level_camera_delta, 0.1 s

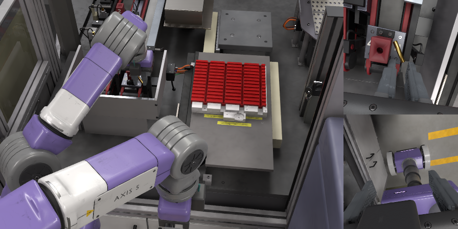R -7 729 394, 0 100 0, -12 0 -99, 94. L -125 999 1053, 2 99 16, 99 0 -12, 19. Camera 1061, -2 74 67, 100 2 0

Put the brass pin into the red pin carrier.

R500500500 L501505501
